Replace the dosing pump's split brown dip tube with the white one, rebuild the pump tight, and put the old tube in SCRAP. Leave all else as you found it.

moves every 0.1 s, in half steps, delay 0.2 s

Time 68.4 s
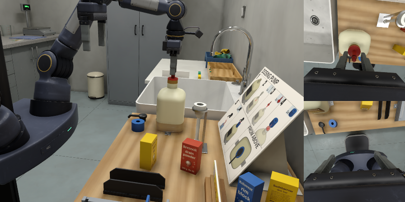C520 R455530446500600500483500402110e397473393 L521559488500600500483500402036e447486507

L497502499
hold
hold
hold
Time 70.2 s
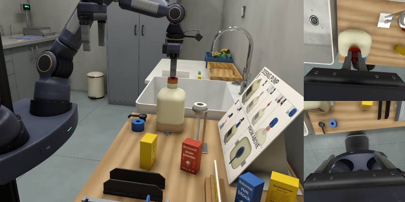C520 R455530446500600500483500402110e397473393 L521561488500600500483500402014e447486507

L497488499
L497486499
L497484499
L497482499
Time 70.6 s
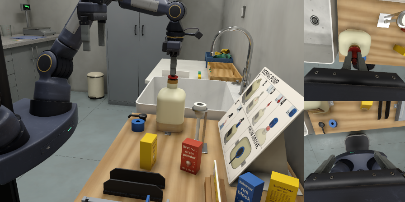C520 R455530446500600500483500402110e397473393 L521559488500600500483500402014e447486508

L497480499
L497478499
L497474499
L497472499
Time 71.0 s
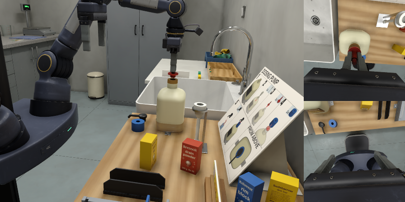C520 R455530446500600500483500402110e397473393 L521556488500600500483500402014e446485508

L497470499
L498470501
L497474499
L497478499
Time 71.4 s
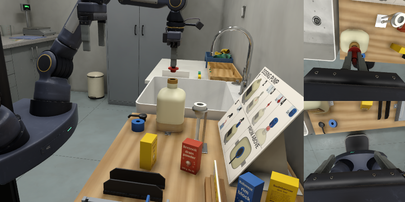C520 R455530446500600500483500402110e397473393 L521550488500600500483500402014e446485507

L497486499
hold
hold
hold
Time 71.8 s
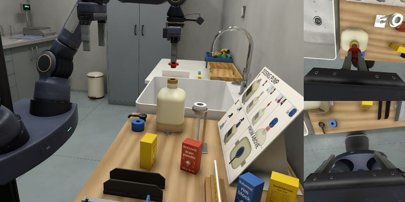C520 R455530446500600500483500402110e397473393 L521547488500600500483500402014e445485507

R497500499500500500460 L495498519
R497500499500500500460 L493496542
R498498501500500500460 L492496568
R498498501 L492496583
L490496594
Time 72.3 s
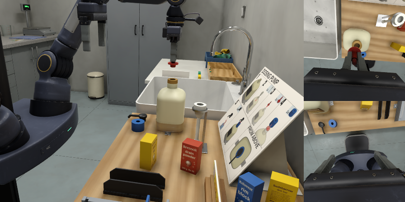C520 R455531446500600500483500402110e397473393 L521547492500600500483500402014e444484509

R500500500499500498467 L490494594
R510504509500498494500 L490494596
R523510521499498486500 L490496596
R539518534499496477500 L490496596
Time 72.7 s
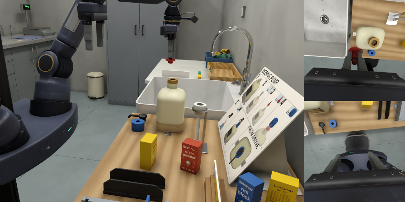C520 R455531446500600500483500402070e398473393 L519546510500600500483500402014e441484515

R551524542499494470500 L490494590
R558526548498492467500 L492494574
R558524550497492465500 L494496552
R558522550499492464500 L495498526
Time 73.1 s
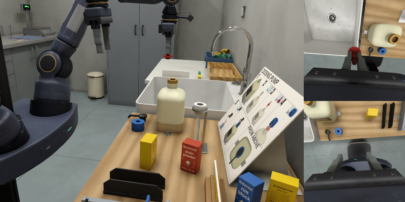C520 R463534452514599499485501401066e400473397 L518546530500600500483500402014e440485521

R556522551499492464500 L497498508
R556522551499494464500
R555522552499494464500
R556522551499492466500
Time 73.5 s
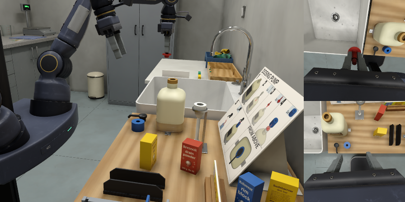C520 R476539463538592499491502400066e402474406 L517545537500600500483500402014e440485523

R558522548498492467500
R558522550497492465500
R556520551499492464500
R558522550499492466500
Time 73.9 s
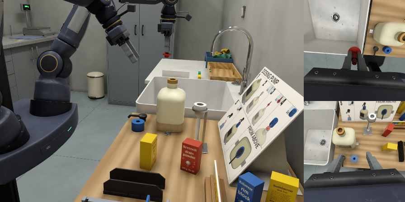C520 R488544474559581500497502400066e405476416 L517545537500600500483500402014e440485523

R563526546498494468500
R568536531499496477500
R569542516501498487500
R560540504
